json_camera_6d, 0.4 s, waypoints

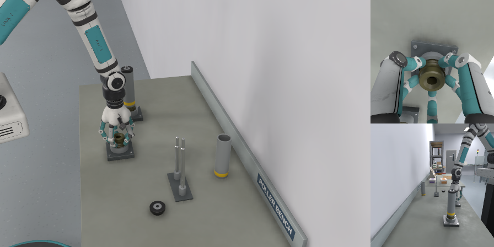R -250 59 1412, -2 84 55, -85 -30 44, 49, tips 0 -32 145, 30 -10 146, 18 27 146, -19 26 146, -32 -10 146. Base. Camera 883, 2 -84 -54
{"arm": {"position": [-0.250, 0.059, 1.412], "rotation": [-0.532, 0.454, -0.715, -0.846, -0.303, 0.438], "gripper": 0.049, "thumb": [0.000, -0.032, 0.145], "index": [0.030, -0.010, 0.146], "middle": [0.018, 0.027, 0.146], "ring": [-0.019, 0.026, 0.146], "little": [-0.032, -0.010, 0.146]}, "base": [0.000, 0.000, 0.000]}

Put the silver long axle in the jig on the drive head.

{"arm": {"position": [-0.250, 0.060, 1.413], "rotation": [-0.532, 0.447, -0.720, -0.847, -0.292, 0.444], "gripper": 0.065, "thumb": [0.000, -0.041, 0.146], "index": [0.039, -0.013, 0.146], "middle": [0.024, 0.033, 0.146], "ring": [-0.024, 0.033, 0.147], "little": [-0.038, -0.013, 0.146]}, "base": [0.000, 0.000, 0.000]}
